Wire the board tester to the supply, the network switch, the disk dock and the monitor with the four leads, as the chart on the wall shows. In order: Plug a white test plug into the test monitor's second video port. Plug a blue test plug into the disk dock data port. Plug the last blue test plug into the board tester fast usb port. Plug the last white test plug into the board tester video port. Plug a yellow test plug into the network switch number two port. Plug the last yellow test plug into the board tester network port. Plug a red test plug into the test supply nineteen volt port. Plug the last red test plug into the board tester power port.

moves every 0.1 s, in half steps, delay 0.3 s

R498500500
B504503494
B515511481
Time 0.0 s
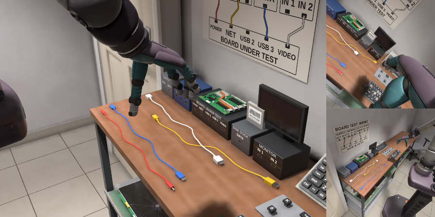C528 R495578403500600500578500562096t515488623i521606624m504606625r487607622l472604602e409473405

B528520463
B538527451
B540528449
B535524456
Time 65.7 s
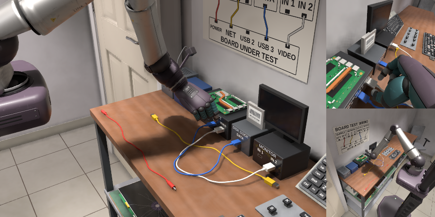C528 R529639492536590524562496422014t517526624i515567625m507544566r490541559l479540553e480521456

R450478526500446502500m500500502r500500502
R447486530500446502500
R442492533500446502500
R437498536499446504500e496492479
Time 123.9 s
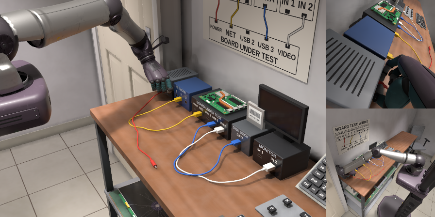C528 R493654566514599507548500412001t518534606i520556608m507545562r489543555l478542550e455558511

R494466391500532500500m500499508r500498507l501499503
R495478374500540498500t499501500i499500500m500500506l501498503
R494488368500546498500r500499504l501499503
R494492370500550498500l501499503
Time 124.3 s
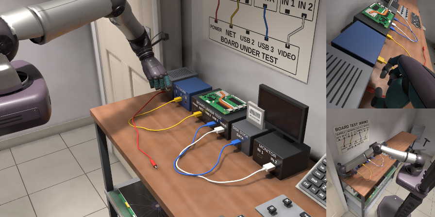C528 R492648560514599507544500410011t518528607i519565608m507543568r490542560l478540554e459550507

R495496374500552500500m500500501r500500502e541464439
R496498379500552500500l500500502
R498498381500552500500
R497496385500554500500
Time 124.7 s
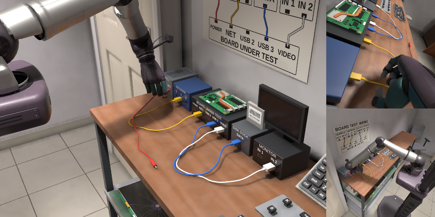C528 R492645541517599504523500403010t517529607i518565608m507543573r490540565l479539558e468541497

R496498389500554498500
R496500391498554500500
R496502391498554500500
R497502393498554500500
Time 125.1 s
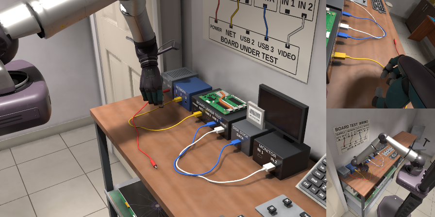C528 R491645523518598500496500400010t517529607i518565608m507543574r490540566l478539559e473536487

R497502397500554498500
R496504401500552498500
R495506403500552500500
R497506405498554500500
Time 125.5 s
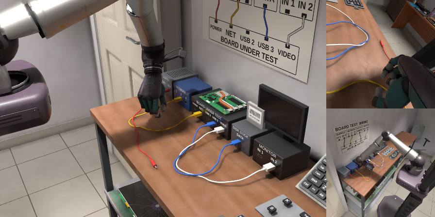C528 R491646507517598494468500405010t517529607i518565608m507543574r490540566l478539560e478533477

R499504408498554500500
R500504410498554500500
R500506412498554500500
R499506414498554500500
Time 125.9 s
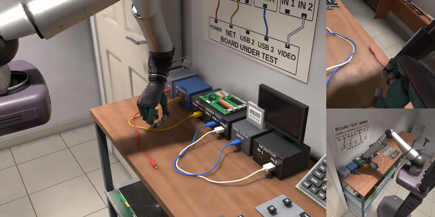C528 R490646492516598490443500418010t517529607i518565608m507543574r490540566l478539560e482531466

R498506418500554498500
R499506426500550498500
R499506434500546500500
R501504447498538500500
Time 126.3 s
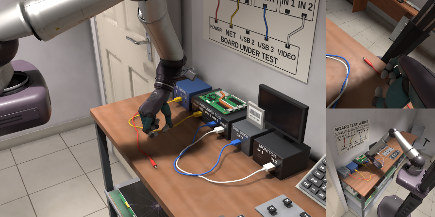C528 R490647479513598484422500437010t517529607i518565608m507543574r490540566l478539560e484530455

R500502459498530500500
R501500474500520500500
R501500484
R500500492
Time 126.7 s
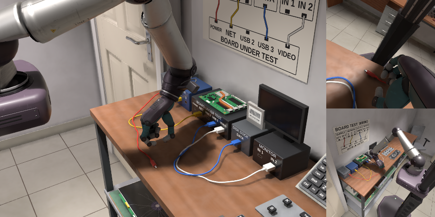C528 R490648468509598481409500458010t517529607i518565608m507543574r490540566l478539560e485530444

hold
hold
hold
hold
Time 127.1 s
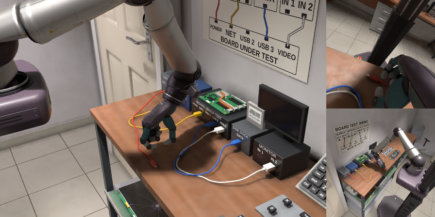C528 R490649465507598481406500466010t517529607i518565608m507543574r490540566l478539560e485530441

R485512493500496500500
R472526488498492500500
R463542482498490500500
R463548482498490500500
R473546484500492500500
R480538488
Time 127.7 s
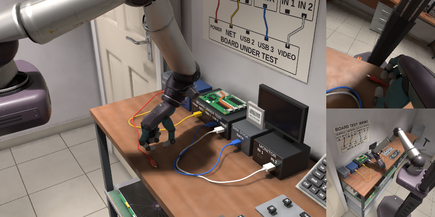C528 R489650464507598481406500465010t517529607i518565608m507543574r490540566l478539560e485530441

R489530492
R495524495
R498518498
R498514500
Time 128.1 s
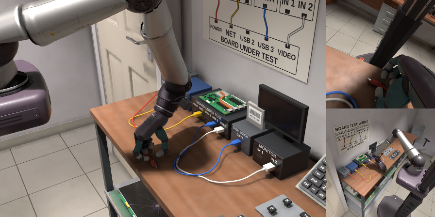C528 R485657462508598480408500461010t517529607i518565608m507543574r490540566l478539560e486534442

hold
hold
Ri500499500
hold
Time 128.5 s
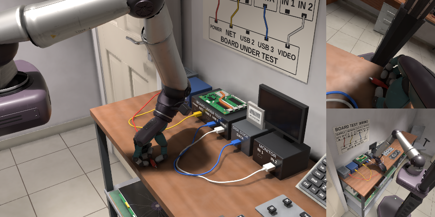C528 R484660461508598480408500460010t517529607i518565608m507543574r490540566l478539560e487536443

hold
Rt500505500i500495500
hold
R498500498i500495500
Ri501495500
Ri501495500
Rt500498500i501495500
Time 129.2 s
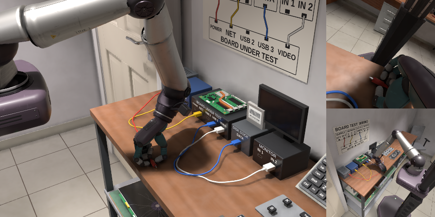C528 R484661461509598480408500460005t518532606i518561608m507543574r490540566l478539560e487537443

Rt500501499i500497499
R498500500t502511495i502491494m500500498r500500498l501501498
Rt502519489i503485488m500500497r500500497
R498498500t503520488i504483487m500500497l501501497
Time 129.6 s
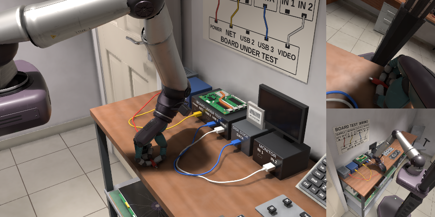C528 R484661461508598480408500460001t517533606i519556608m507543574r490540566l478539560e487537443

Rt502517491i502485491m500500497r500500497l501500497
Rt502512495i502488494m500500497r500500497l501500498
Rt501508497i502491496m500500497l500500498
Rt501508496m500500497r500500497l500500498
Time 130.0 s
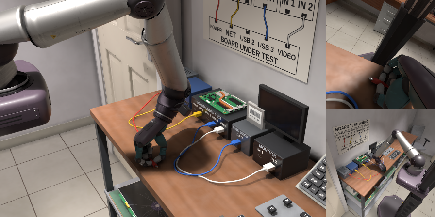C528 R484661461508598480408500460000t518536605i519555606m507543571r490540564l479540557e487537443

Rm500500497l500500498
hold
Rm500500497r500501497l500501498
hold
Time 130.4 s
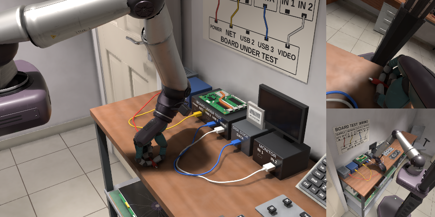C528 R484661461508598480408500460000t518536606i520555608m507543568r490540561l479540554e487537443

R498492502500498500500
R495476503500494500500m500501499r500501499l500501499
R494466507500486502500
R492462511497476504500
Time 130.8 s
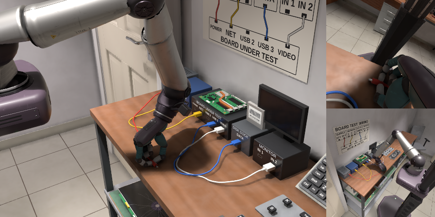C528 R484661461508598480408500460000t518535606i521555608m507543564r490541557l478540552e487537443

R489466516497466505500t502509495m500501499r500502499
R486474520494458507500
R487480526494452507500
R488486530493448507500
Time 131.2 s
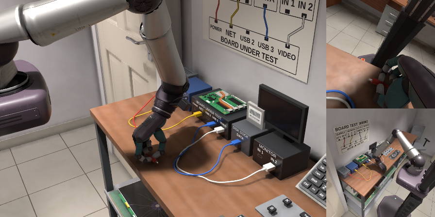C528 R484657462509598481411499455000t517536606i521555608m507544563r490541557l478541551e486534443

R490490537493446507500
R494492542493446507500
R496494548493446507500
R499494553491446506500
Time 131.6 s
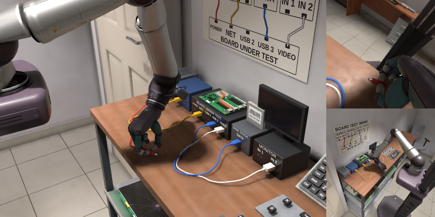C528 R482653466510598480423495436000t518536606i521555608m507545562r490543556l478541551e485532451

R504494558491446504500
R508494561491446504500
R509494563491446504500
R511494566489446502500
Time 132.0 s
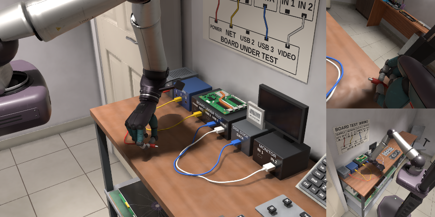C528 R482652473512597479445489417000t518535606i521555608m507545562r490543556l478541551e483532461

R513496568489446502500
R514498570489444502500
R516498571490446500500
R518498571490446500500
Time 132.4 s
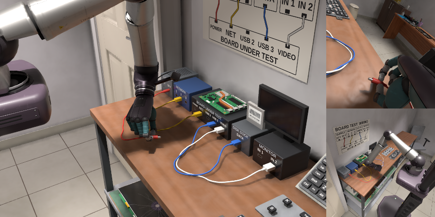C528 R483652482515596478471484406000t518535606i521555608m507545562r490543556l478541551e480534472

R522500570490446498500t503509495
R528504573490446498500
R535506577490446498500
R548506583490446498500
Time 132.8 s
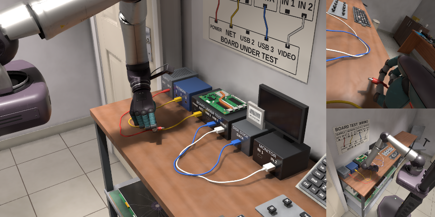C528 R486651493521595478498478402000t518535606i521555608m507545562r490543556l478541551e476536483

R559506581493450496500t502510495i500490494
R564506574495458497500t501512494i500488492
R563508562495468497500t502515492i500486490
R555508548496478497500t502517490i499484488
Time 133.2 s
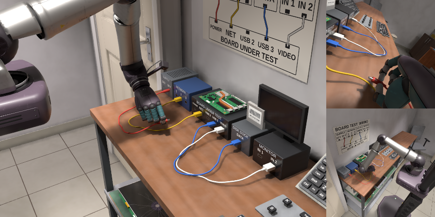C528 R491652505527594480526473407000t519535606i521555608m507545562r490543556l478541551e471539491

R546508536498486498500t503519489i502483488
R534506523t502516491i503485490
R524502513t501512494i502489493l500501499
Rt501508496i501492495r499501499
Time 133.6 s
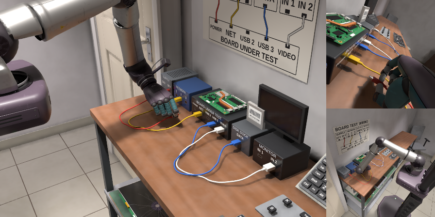C528 R501653516532593482542469415000t519536606i519555608m507545562r490543556l478541551e468543496

R506500501500498500500
Ri502492495
hold
hold
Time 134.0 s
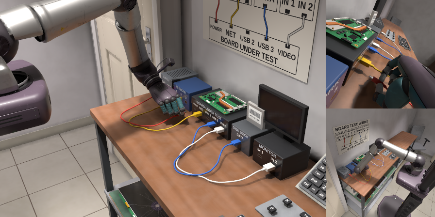C528 R506654519533593483545469416000t520536606i519555608m507545562r490543556l478542550e468545497

hold
hold
R509496504499502504500
R521494508496502509500i500491494r500499501l501499501
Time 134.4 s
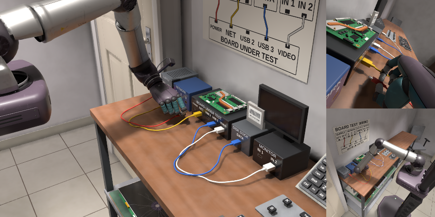C528 R506654519533593483546469417000t520536606i520555608m507545562r489544555l478542550e468546497

R532494515493504515500
R535494517493504515500
R526494513496504511500
hold
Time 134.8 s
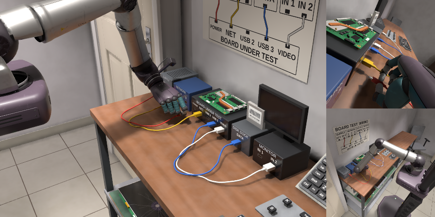C528 R507654520531593482546469417000t520536606i520555608m507545562r489544555l478542550e468546497

R506496501
R502498498500500502500
R500498498
hold
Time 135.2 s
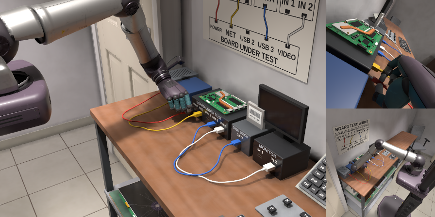C528 R511654522525595479546469417000t520536606i519555608m507545562r490543556l478542551e469549497

hold
R500496498500494498500
R500496498501488496500
R502496498501482494500
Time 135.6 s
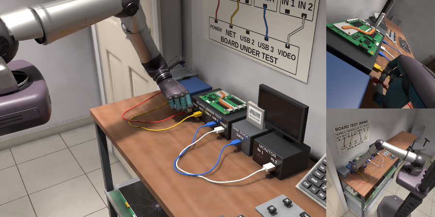C528 R512654522524595479546469417000t520536606i519555608m507545562r490543556l478542551e469549497

R502496498501480494500
R502496498501484496500
hold
R500498498t500509496
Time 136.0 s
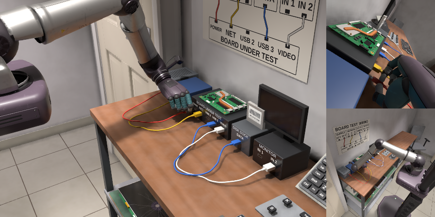C528 R512653523527594480551469420000t520536606i519555608m507545562r490543556l478542551e469548497

hold
hold
R502498498502500500500
R504498499
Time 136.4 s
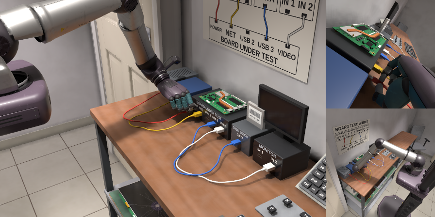C528 R512653523529594482555468422000t520536606i519555608m507545562r490543556l478542551e469546497

R508498500
R508496502
R508498502
R507498504
R507498506502502500500
